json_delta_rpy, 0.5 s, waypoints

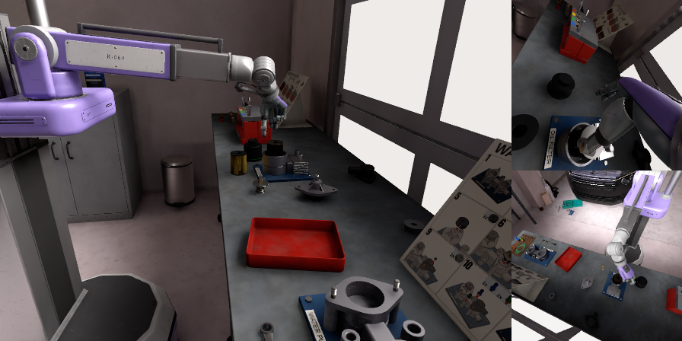R 681 127 152, -1 1 -100, 39 92 1, 88, tips 15 -4 122, 24 99 121, 6 99 123, -8 32 78, -18 32 70. Camera 596 -965 431, 3 93 -37, 100 -3 0

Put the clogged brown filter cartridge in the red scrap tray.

{"arm": {"position": {"x": 17.8, "y": -39.9, "z": -9.7}, "rotation": {"roll": -0.7, "pitch": -0.1, "yaw": -4.5}, "thumb": {"thumb_x": -0.2, "thumb_y": -0.1, "thumb_z": 0.0}, "index": {"index_x": 0.0, "index_y": 0.2, "index_z": -0.1}, "middle": {"middle_x": 0.0, "middle_y": 0.2, "middle_z": 0.0}, "ring": {"ring_x": 0.0, "ring_y": -0.6, "ring_z": -1.0}, "little": {"little_x": 0.2, "little_y": 0.3, "little_z": 0.8}}}
